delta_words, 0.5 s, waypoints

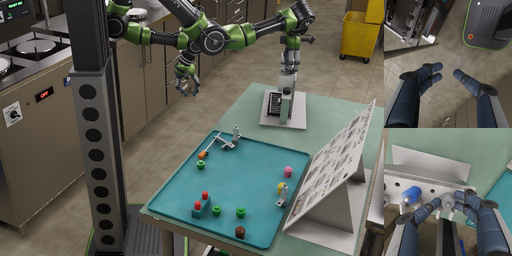R 376 658 1547, 1 100 -5, 10 -5 -99, 23, tips 0 -22 144, 12 20 146, -12 17 146. L -11 862 1751, 19 98 1, -98 19 -4, 20, tips 0 19 145, 12 -18 147, -12 -18 147. Base. Camera 1772, 0 51 86, 100 0 0

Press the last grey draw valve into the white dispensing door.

R left 2 up 26 near 3 open 4t500499501i500501500m500505501 L right 0 open 1t500500500i500500500m500500500 B500500500
